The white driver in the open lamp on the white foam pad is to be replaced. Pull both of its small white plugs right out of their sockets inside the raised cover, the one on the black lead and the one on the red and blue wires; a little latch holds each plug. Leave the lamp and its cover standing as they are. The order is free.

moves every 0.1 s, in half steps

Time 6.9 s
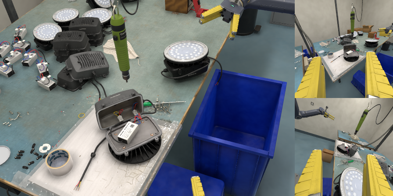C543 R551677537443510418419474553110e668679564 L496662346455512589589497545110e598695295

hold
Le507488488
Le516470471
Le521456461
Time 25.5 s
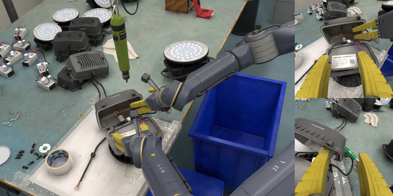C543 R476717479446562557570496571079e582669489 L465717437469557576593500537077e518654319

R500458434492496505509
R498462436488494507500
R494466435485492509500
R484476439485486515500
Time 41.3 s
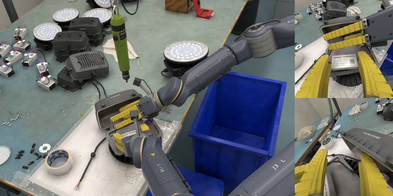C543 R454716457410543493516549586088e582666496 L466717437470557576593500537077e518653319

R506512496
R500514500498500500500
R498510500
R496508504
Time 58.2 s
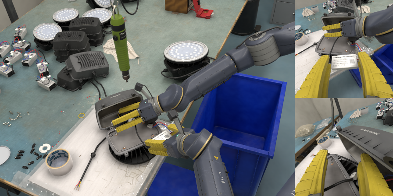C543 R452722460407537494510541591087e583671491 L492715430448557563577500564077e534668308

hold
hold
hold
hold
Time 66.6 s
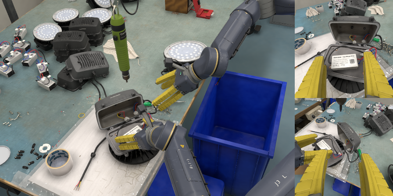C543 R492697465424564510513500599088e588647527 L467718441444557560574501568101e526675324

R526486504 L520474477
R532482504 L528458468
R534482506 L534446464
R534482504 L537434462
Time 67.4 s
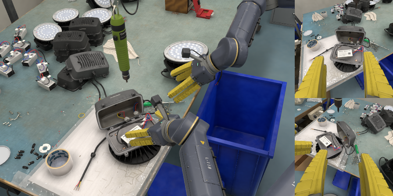C543 R506690467424564510513500599088e593644535 L480696427444557560574501568101e527655307

L504490494
hold
R500500500
hold
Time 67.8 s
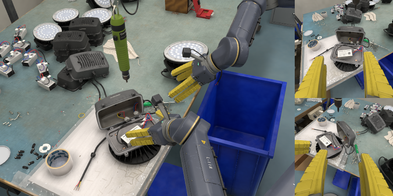C543 R506690467424564510513500599088e593643535 L480695427444557560574501568101e527653306

hold
hold
hold
hold
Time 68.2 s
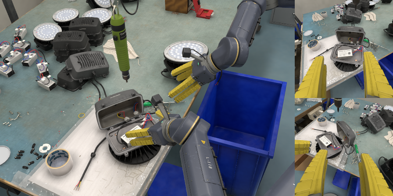C543 R506690467424564510513500599088e593643535 L480695427444557560574501568101e527653306

hold
hold
hold
hold
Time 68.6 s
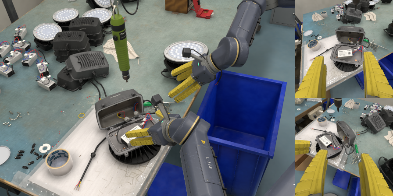C543 R506690467424564510513500599088e593643535 L480695427444557560574501568101e527653306

done
